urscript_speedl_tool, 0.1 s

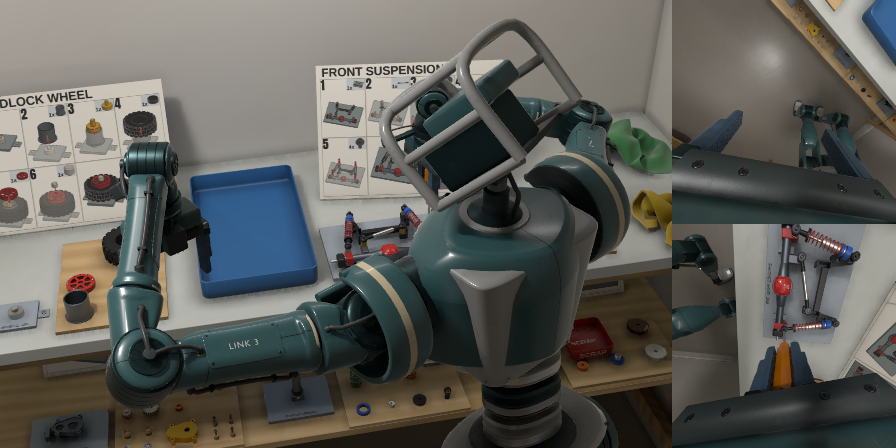R 148 1055 1586, 0 100 0, -50 0 87, 20. L -283 905 1138, 0 100 0, 79 0 62, 110. Base. Camera 1213, -2 58 81, 100 3 0

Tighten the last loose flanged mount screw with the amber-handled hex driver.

speedl(in_tool([0.002, 0.002, -0.030, 0.03, 0.02, 0.08]), a=5) # right
rq_move(220) # right
speedl(in_tool([0.000, 0.000, 0.000, 0.00, 0.00, 0.00]), a=5) # left
rq_move(0) # left
set_base([0.000, 0.000, 0.00])
